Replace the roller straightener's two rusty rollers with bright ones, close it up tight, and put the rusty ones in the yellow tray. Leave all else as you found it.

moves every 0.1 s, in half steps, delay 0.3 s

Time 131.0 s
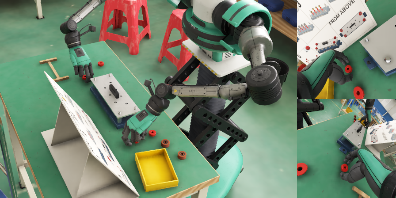C539 R448761614500600500555500416037t515521625i524573626m506573625r490541566l479539560e482691695 L505761520500600500588500547038t515480624i524427626m506427625r490459566l478461559e600681499

Rt500506500i500494500 Lt500495500i500506500m500505500
Rt500505500i500494500m500495500 Lt500496500i500506500m500505500
Rt500505500i500494500m500495500 Lt500496500i500506500m500505500
Rt500505500i500494500m500495500 Lt500496500i500506500m500505500
Rt500500499i500499499m500495500 Lt500496500i500506500m501505500
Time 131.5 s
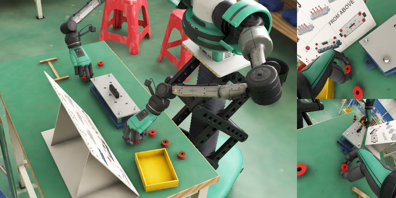C539 R448761614500600500555500416026t515527625i524567626m506568625r490541566l479539560e482691694 L505761520500600500588500547028t515475624i524433626m506431625r490459566l478461559e600681499

Rt500506498i499496498m500498499l500500499 Lt499500500i499502500m501505500
R501498502t501514496i499492498m500496498r500500498l500500498 Lt500496499i499503499m500502499
Rt502521494i498490498m499494497r500500497l501500497 Lt501487497i499506498m499504498r500500498l501500499
Rt502516496i499492498m499494498r500500497 Lt502479494i499509497m499507496r500500497l501500497
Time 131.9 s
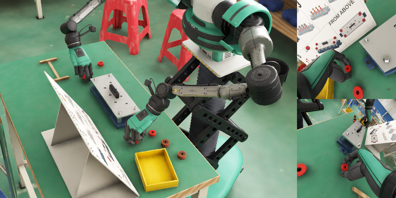C539 R448761613500600500555500416021t515527625i524564626m507563626r490541566l479539560e482691694 L505761520500600500588500547020t515473625i525438626m506437626r490459566l478461559e600681499

R500496500500496500500r500500497l501501497 L500496500500498500500t502478493i498510496m500509496
R498484501500486500500t502514496i498491497r500500497 L502480499500490500500i498511496m500510496r500500497l501500497
R497468499500474500500m500494497r500500497l500500498 L500464500500480500500r500500497
R500458496500468500500r500500497l500500498 L495450504500472500500l500500498
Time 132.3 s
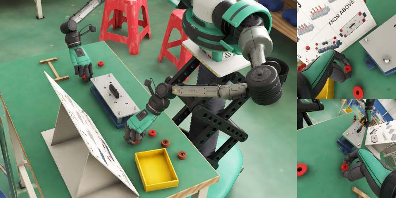C539 R448761614500600500555500416019t515530624i524563626m506564625r490540563l479539557e482691694 L505761520500600500588500547018t515471624i524439626m506437625r490459564l479461557e600681499

R504454494500464500500t502515495l500500498 L490444508500470500500r500500497l500500498e474478499
R505454492500464500500t502517495i499490497m500493498r500501497l500501498e489482470 L483440517500470500500e460478502
R509452486500466500500t502519494i499489496m500492497l500501498e487480466 L478440528499470498500r500499497l500499498
R514452480500466500500t502520493e488480464 L473442541499468498500
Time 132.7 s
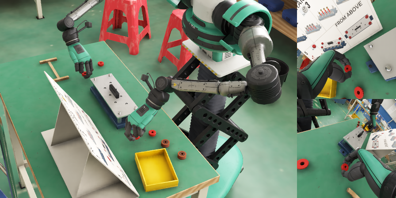C539 R448754613500600500570500428019t515530624i524563626m506563625r490540559l479539554e480690690 L504753520499600500579500561017t515471624i524439625m506437625r490460561l479460555e597678499

R519456476502464499500r499501499l500501499 L467450547500468500500
R520458469502464499500t503517495i498491497m500493497l500501499 L457466555500470500500m499511496r500499498l500499498
R525466460500466500500t503514496m500494497r500501499 L454486558499470498500
R529478452500466500500i498492498m500494498r500501499 L458500557499472498500e407502538
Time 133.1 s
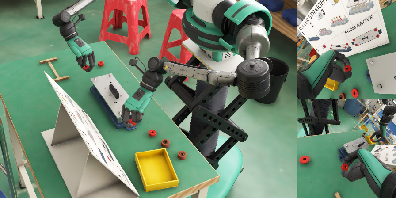C539 R451745610499600500586500449018t514530624i525562625m506563625r490541557l479541552e477686683 L500741527500600500563500577017t515471624i524439625m506437625r490459558l479460553e584675501

R530488450500464500500 L465506548500476500500r499499499l500499500e427502534
R532498449502464499500t502514496 L479514529
R531504454502468499500 L493520509500496500500
R521516471500482500500 L500516500
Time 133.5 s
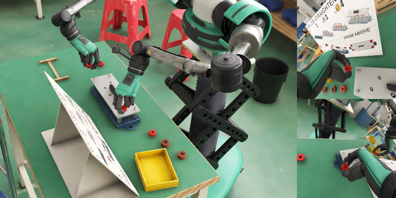C539 R456738601500600500596500473018t515530624i525563626m506564625r490542556l478541551e476684671 L490738539500600500546500589017t515471624i524439625m506437626r490458556l478459551e565675508

R508524488500494500500
R502518499
hold
hold
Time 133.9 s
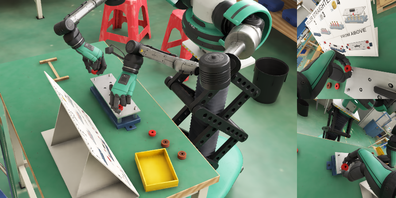C539 R461741593500600500600500491018t515530624i525563626m506564625r490542556l478541551e477686662 L489742541500600500542500591017t515471624i524439625m506437626r489457556l478458551e563677509

hold
L502500499
Ri498490497
hold
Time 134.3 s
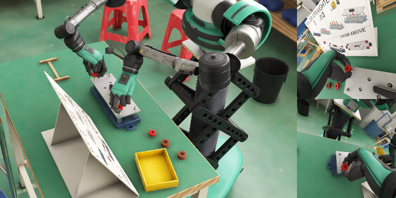C539 R461742593500600500600500492018t515530624i525563626m506564625r490542556l478541551e477686662 L488742541500600500542500591017t515471624i524439625m506437626r489457556l478458551e563677509

L500500500
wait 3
R498500501 L501502502
R496500501 L501504502
R499502503e500494500 L501508502
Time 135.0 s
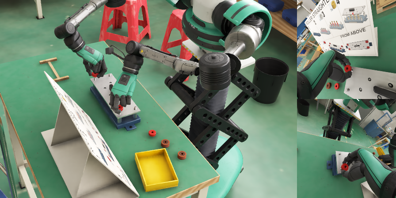C539 R461742593500600500600500491018t515530624i524563626m506564625r490542556l478541551e477686662 L489742541500600500542500591017t515471624i524439625m506437626r489457556l478458551e563677509

R501506502 L500510500
R500508500 L500512500
R500510500 L501512502500508500500
R500510500 L501506502500546500500
